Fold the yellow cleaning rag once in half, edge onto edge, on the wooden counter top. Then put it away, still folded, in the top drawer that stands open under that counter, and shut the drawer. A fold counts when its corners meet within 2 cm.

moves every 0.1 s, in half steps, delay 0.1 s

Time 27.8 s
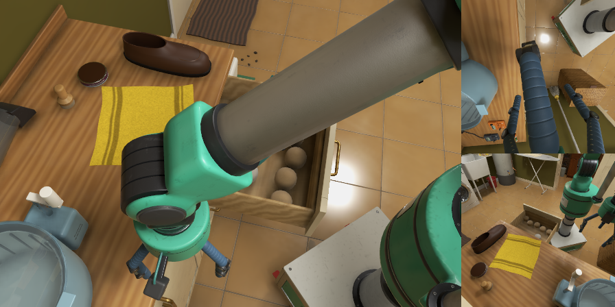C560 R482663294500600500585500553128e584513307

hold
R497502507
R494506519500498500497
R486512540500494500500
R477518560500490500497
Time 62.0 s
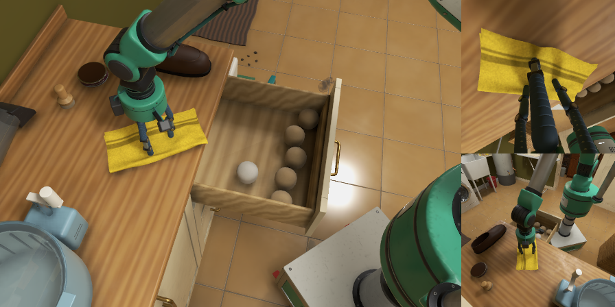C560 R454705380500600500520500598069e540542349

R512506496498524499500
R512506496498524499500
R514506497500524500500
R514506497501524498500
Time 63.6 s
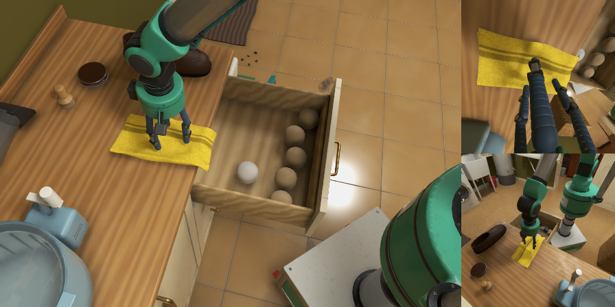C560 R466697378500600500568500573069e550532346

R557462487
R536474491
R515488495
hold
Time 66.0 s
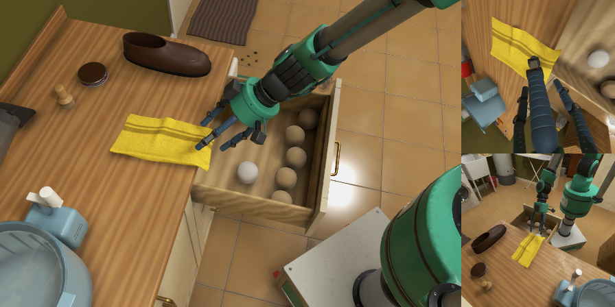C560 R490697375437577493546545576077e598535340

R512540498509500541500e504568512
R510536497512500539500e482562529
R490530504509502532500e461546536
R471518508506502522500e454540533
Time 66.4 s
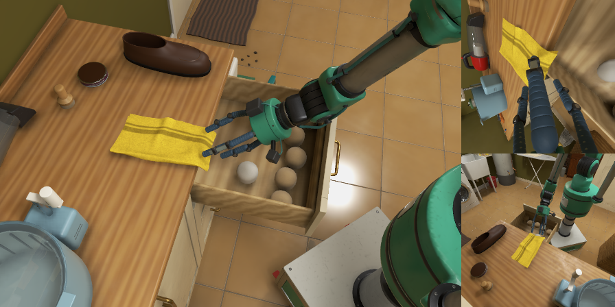C560 R493705375418558497533551579077e599548343

R457504510504502512500e453524524
R455500510500500504494e464510513
R472484504
R493474501500500500472
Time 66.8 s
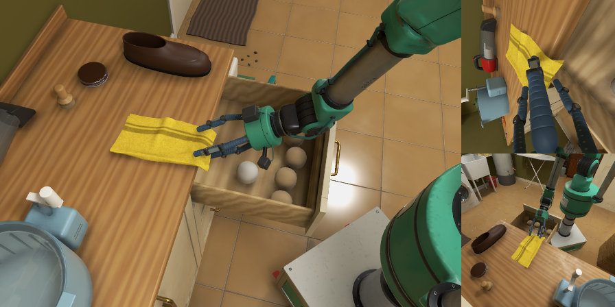C560 R485708376413549499528552580077e590553348

R505464498
R505464498500500500484
R495466502500500500500
R485472505500500500489
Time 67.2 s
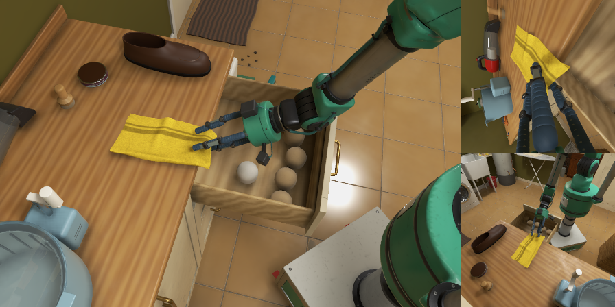C560 R485702376413549499529552580044e593549346

R481490503
R483502504500500500481
R493510501
R503514499500500500479
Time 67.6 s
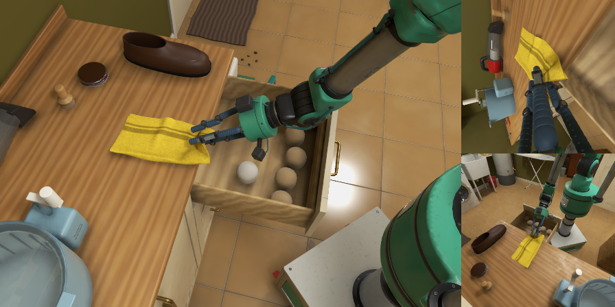C560 R482699377413549499529552580021e592548346

R508514497
R505514498
R503508499
hold
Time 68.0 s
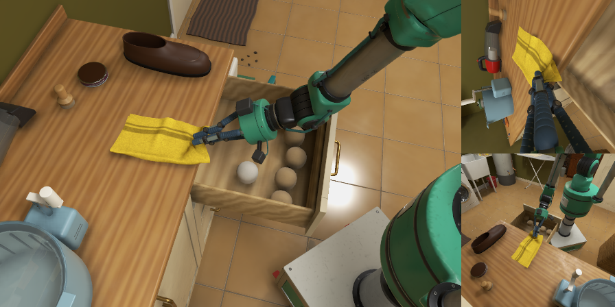C560 R483702377413549499529552580007e591550346

hold
hold
R500492500500498496500
R497484501497498490500
R493470501494500482500
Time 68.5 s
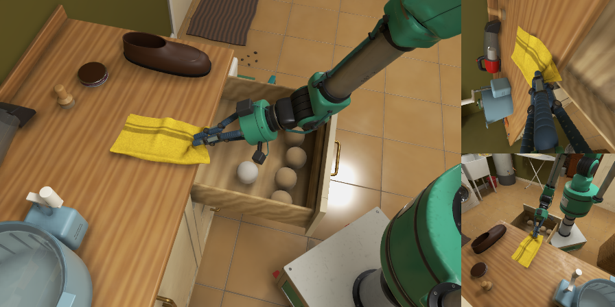C560 R483702377413550499529552580007e592550346

R489462500494500474500
R488452502491500468500
R488450504492500466500
R487448505492498466500
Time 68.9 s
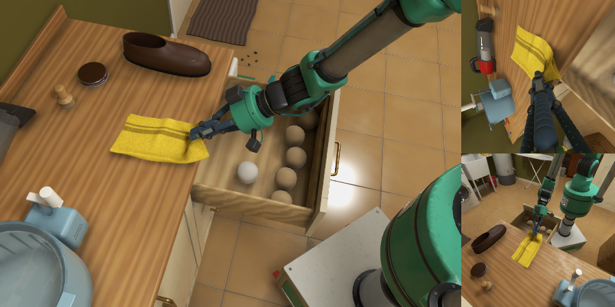C560 R481695377422563497537550578007e592538344

R486444503491498468500
R485444505492500471500
R483446504494500474500
R481448503494498474500
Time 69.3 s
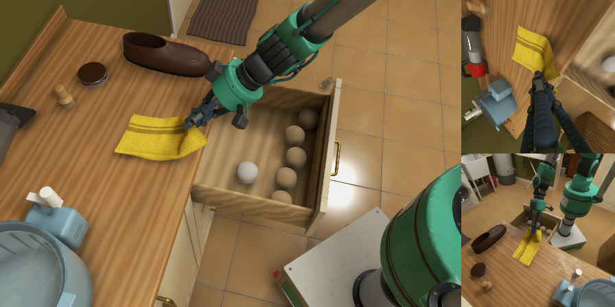C560 R478683378437578493547545576007e587521345

R482448506493498475500
R483446504493500475500
R484446502495500476500
R483444504495498474500
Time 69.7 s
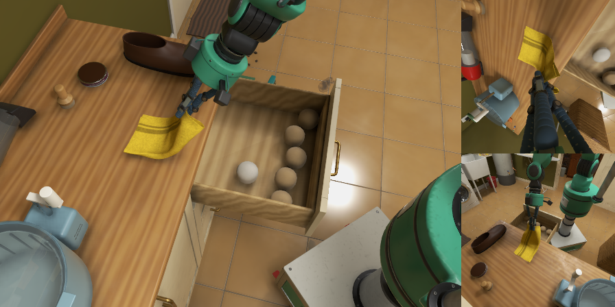C560 R475672379451587489554540574007e582510346

R484434507495496470500
R491424511498492467500
R505434513505484467500
R522450515511476472500
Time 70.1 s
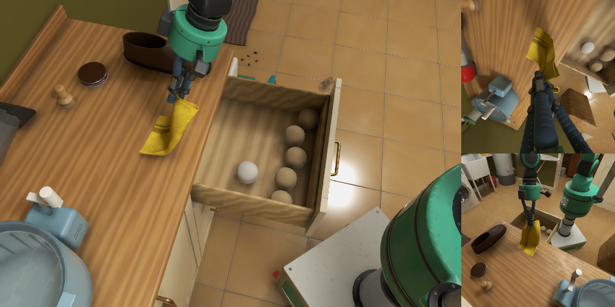C560 R471659380469594486559530575007e581507344

R533464514515470480500
R537470515516468483500
R541476515515468485500
R540482514513466484500
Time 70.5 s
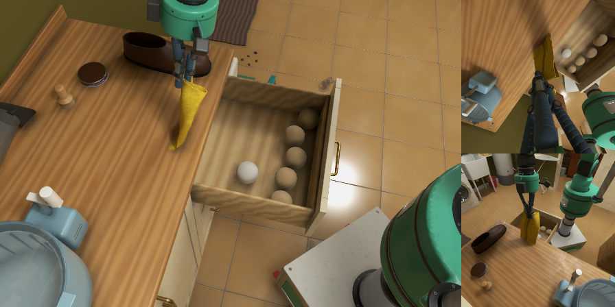C560 R477650383486599491546514588007e582505342

R541488515512464486500
R541496515510464487500
R541510515506464490500
R541524515505462493500
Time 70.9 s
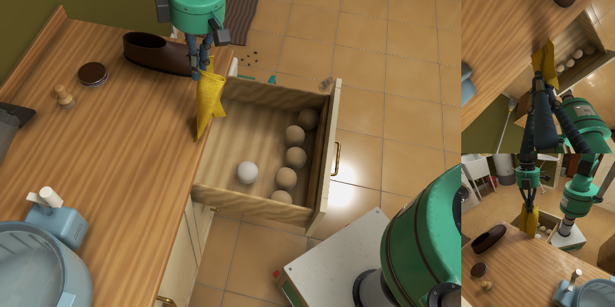C560 R485647386496600498524503597007e584504340

R541536515504460495500
R543542516501462498500
R541546515501462498500
R539546516500462500500
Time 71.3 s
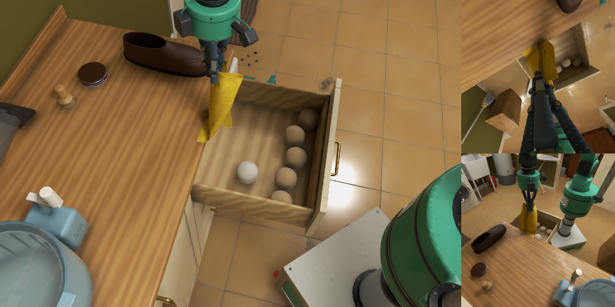C560 R494654389500600500496500600007e585504342

R540546514502462501500
R541546515502462501500
R541546515501462498500
R540550514501462498500
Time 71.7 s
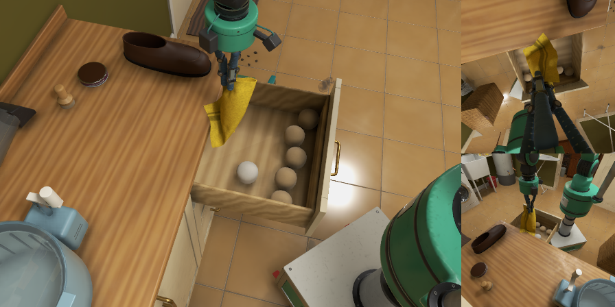C560 R502664393500600500469500595006e585505345

R533564514500464500500
R527576509500468500500
R519586506502474501500
R511586505502480501500
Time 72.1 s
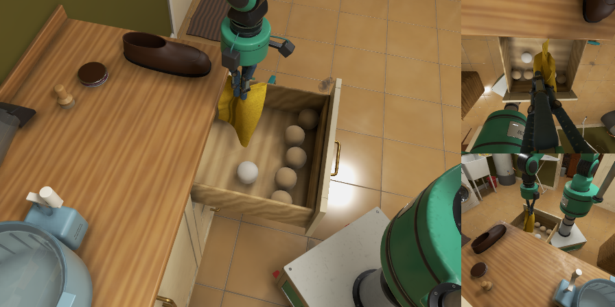C560 R509677395500600499445501584006e582509350

R504584500502484501500
R499582502502488501500
R502578505500490500500
R507572514499492502500
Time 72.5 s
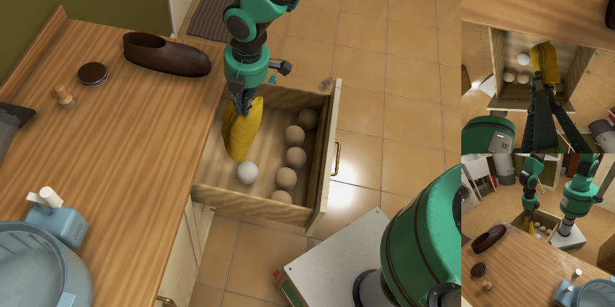C560 R511695396501600500435501576006e572517356

R513562525501494503500
R518550535
R519544543502500501500
R518546544
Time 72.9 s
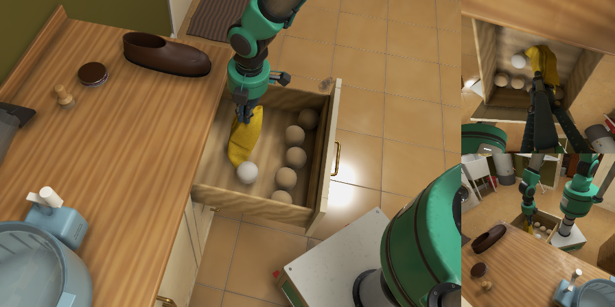C560 R513709401500600500432500573006e567525364

R521548543
R521544543
R520546545
R520548545
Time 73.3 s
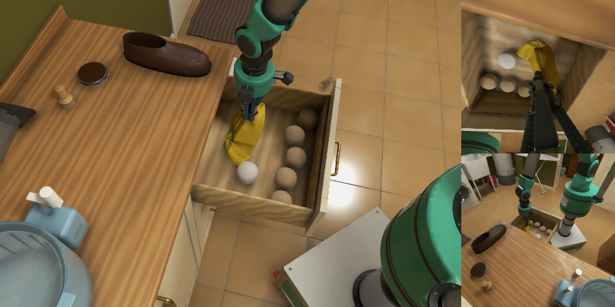C560 R517719410500600499432500573006e564532373

R521548543
R521548543
R520548541
R519548538
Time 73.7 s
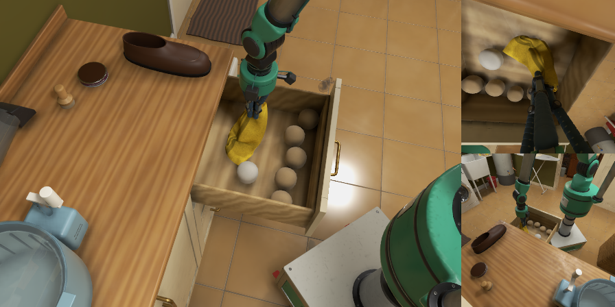C560 R521729419500600499432500573006e563540382

R516546535
R514544534
R515546532
R516546530
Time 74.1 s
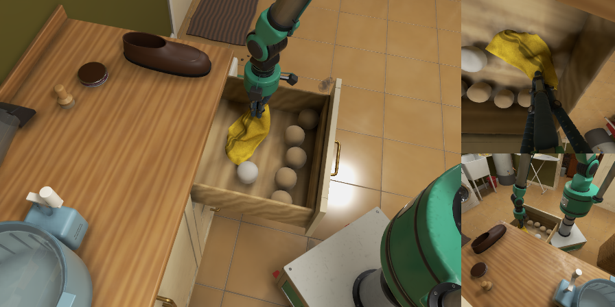C560 R525739427500600500432500573006e562548390

R515544528
R513544527
R514544529
R515544528
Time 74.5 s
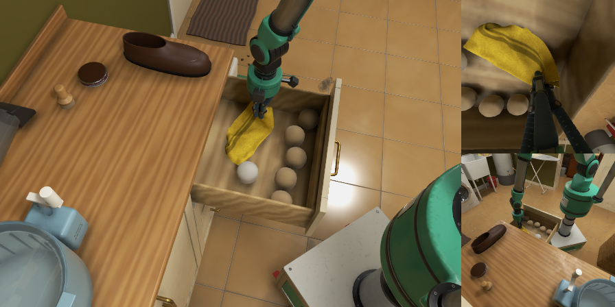C560 R528749433500600500432500573006e561557397

R512538524
R508528518
R504514510
hold
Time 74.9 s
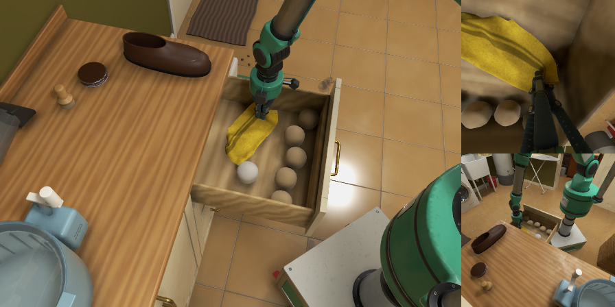C560 R530757438500600500432500573006e561564402

hold
hold
hold
R500500500500500500509
